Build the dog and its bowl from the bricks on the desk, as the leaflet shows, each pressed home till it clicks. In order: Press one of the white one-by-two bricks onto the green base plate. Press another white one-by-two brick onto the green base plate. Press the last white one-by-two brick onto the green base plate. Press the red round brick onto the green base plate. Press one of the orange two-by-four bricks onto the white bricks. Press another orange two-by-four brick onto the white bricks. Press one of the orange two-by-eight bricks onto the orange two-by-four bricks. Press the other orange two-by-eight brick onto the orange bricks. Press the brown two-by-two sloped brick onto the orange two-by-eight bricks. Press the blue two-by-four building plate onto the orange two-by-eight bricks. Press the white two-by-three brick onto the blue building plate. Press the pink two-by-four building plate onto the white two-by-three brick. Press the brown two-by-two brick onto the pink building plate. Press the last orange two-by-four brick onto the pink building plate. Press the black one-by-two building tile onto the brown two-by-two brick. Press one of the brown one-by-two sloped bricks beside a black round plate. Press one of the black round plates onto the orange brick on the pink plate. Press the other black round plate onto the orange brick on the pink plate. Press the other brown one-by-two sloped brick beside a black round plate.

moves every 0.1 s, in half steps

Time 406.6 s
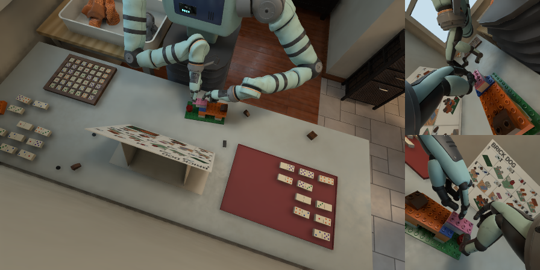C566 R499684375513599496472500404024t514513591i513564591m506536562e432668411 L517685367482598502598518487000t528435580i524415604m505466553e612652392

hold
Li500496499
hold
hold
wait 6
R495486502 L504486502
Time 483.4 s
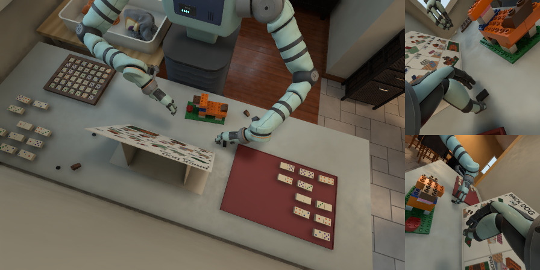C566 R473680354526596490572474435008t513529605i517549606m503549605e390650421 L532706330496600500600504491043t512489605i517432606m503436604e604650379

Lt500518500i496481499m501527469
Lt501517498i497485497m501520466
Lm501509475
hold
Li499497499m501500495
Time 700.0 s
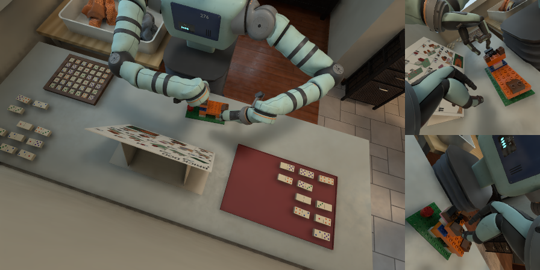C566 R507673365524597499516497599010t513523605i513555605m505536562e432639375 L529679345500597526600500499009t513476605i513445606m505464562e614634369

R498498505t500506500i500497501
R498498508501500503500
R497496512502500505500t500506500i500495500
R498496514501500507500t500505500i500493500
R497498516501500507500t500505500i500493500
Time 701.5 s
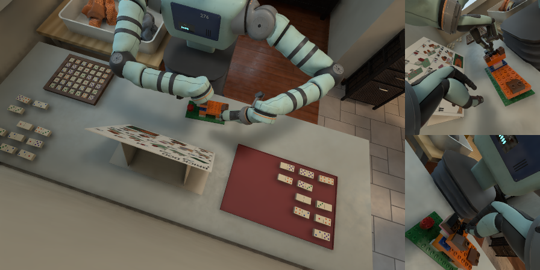C566 R506677372512599502517496598000t511535604i514542605m505537557e433639375 L529679345500597526600500499009t513476605i513445606m505464562e614634369

hold
Rm500500497
hold
Rm500501498
hold
Rm500501499
hold
R499498502
R499500502
R499504502
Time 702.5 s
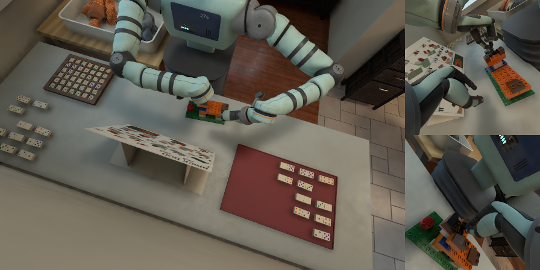C566 R506677372512599502517496599000t511536604i515541605m505538553e433639375 L529679345500597526600500499009t513476605i513445606m505464562e614634369

R498504504
R498502504
R497502501
R499502502
R499502502
R499504502
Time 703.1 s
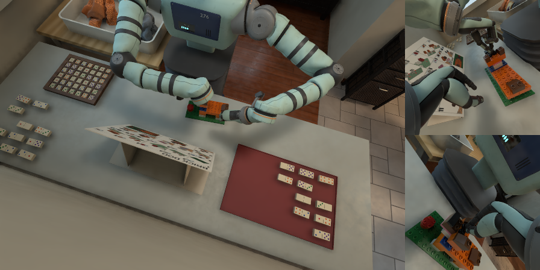C566 R506679372512599502517496598000t510536604i515541605m505538553e433640375 L529679345500597526600500499009t513476605i513445606m505464562e614634369

R499506502
hold
R499508502
R499510502
hold
R499512502
R499514502
R499516502
R499498502
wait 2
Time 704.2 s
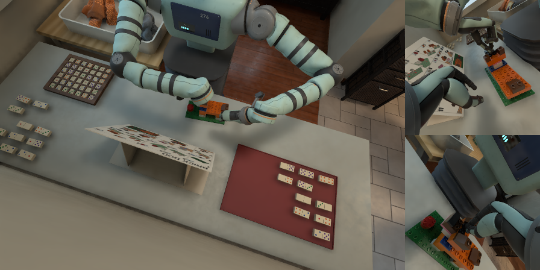C566 R506679372512599502517496598000t510536604i515541605m505538553e433640375 L530679345500597526600500499009t513476605i513445606m505464562e614634369

L498496504
hold
hold
R498494504
R498490504
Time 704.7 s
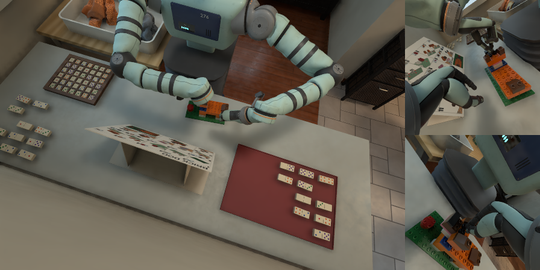C566 R506679372512599502517496599000t510536604i515541605m505538553e433639375 L529679345500597526600500499009t513476605i513445606m505464562e614634369

R499482502
R499476502
R498472504
R498468504
R499466502
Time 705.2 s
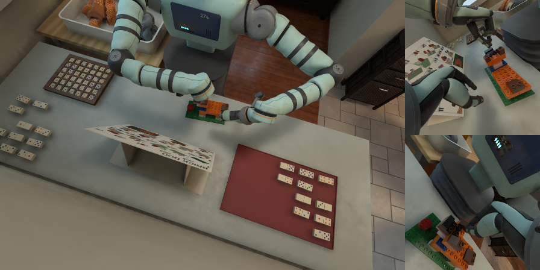C566 R506672372512599502517496599000t510536604i515541605m505538553e433635374 L529679345500597526600500499009t513476605i513445606m505464562e614634369

R498468504
R497480503
hold
R499496502
hold
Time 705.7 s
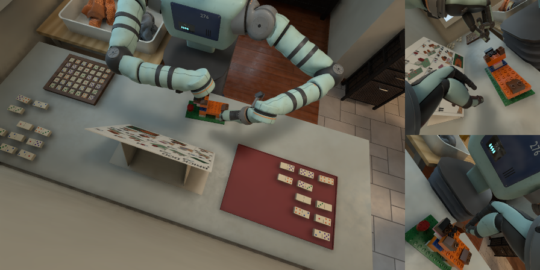C566 R506668372512599502517496598000t510536604i515541605m505538553e433632373 L529679345500597526600500499009t513476605i513445606m505464562e614634369

R499498502500502500500t504515494i502485493 L501496503t500502500i500498500
R495496502502504501500t503503499i500497499m500499502 L506492501t500508500i500492500
R488494501501508503500t503480503i498521503m500500505 L514486498497502501500t500513500i500487500
R481488502499518502500t503464501i498532502m500499509 L529474494494504499500t500516500i500483500
R472484503499526502500t501466500i498536500 L544464491491506500500t500518500i500482500
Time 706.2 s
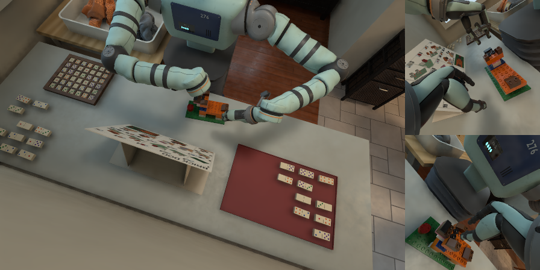C566 R504667372511599501525496597014t512520607i513556608m505537558e429632374 L533676344501597524600500497027t513488605i513433606m505464562e616630371

R466484502502530501500t500478498i499525497 L551460490491506500500t500514500i500487500
R464484501504532502500i500514497 L554458487491506500500
R465482499503532503500i500507498 L553460485491506500500
R465484499501532503500i500504498 L548464487492506498500
R467484500501532503500i500504498 L535472492494504499500
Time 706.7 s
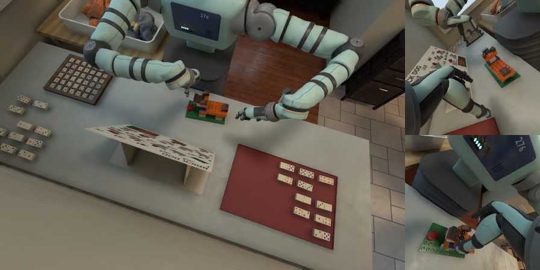C566 R494663371509600500552496585046t512498605i513577607m505537562e415631378 L547666339501599515600501492048t513502605i513420606m505464562e622617379

R465486499503532503500i500504498 L521480497
R464492501504530502500i500504498 L509488500498502499500
R464498501502532501500i500504498
R464500501501532503500i500504498
R463500503503532503500i500504498 L500498504
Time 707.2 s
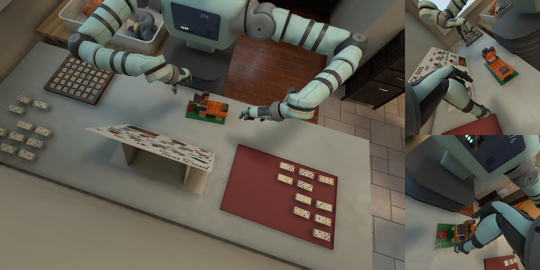C566 R484662371506600499578496563046t513498605i513577607m505537562e401631384 L550664338501599513600500490048t513502605i513420606m505464562e622613380

R463500503503532503500i500503498
R463502503501532503500i500503498
R463500503501532503500i500503498
R463500503502532501500i500504498
R463502503502532501500i500504498
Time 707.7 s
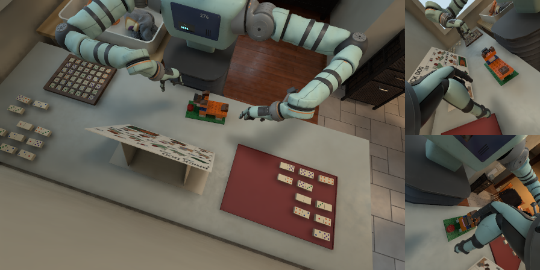C566 R475663371504600499592497538046t513498605i513577607m505537562e389630394 L550664338501599513600500490048t513502605i513420606m505464562e622613380

R463502503503532503500i500504498
R464500501503530503500i500504498
R464500501501530503500i500504498
R466500502501530503500i500503498
R468500503501528503500i500503498
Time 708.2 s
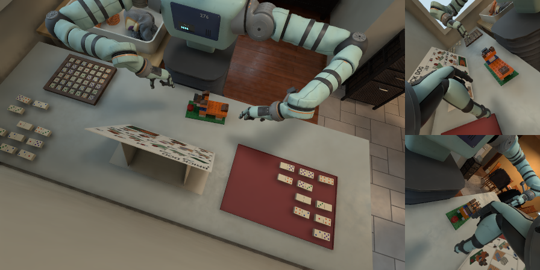C566 R464664371501600500600499507046t513498605i513577607m505537562e380628404 L550664338501599513600500490048t513502605i513420606m505464562e622613380

R477500503502520501500i500503498
R486498502502512501500i500504498
R494498504499506502500i500504498
R499498502i500504498
R499498502500500500500i500504498
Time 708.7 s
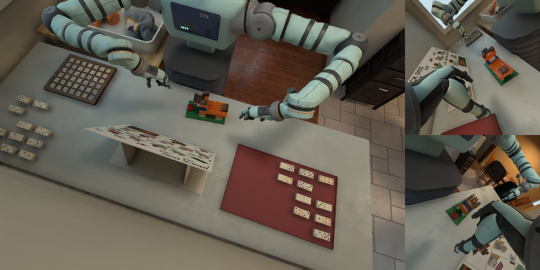C566 R461664371500600500600500498046t513498605i513577607m505537562e377627408 L550664338501599513600500490048t513502605i513420606m505464562e622613380

Ri500504498
Ri500503498
Ri500503498
Ri500503498
Ri500504498
Ri500504498
Ri500504498 L503496503
Ri500504498
Ri500504498
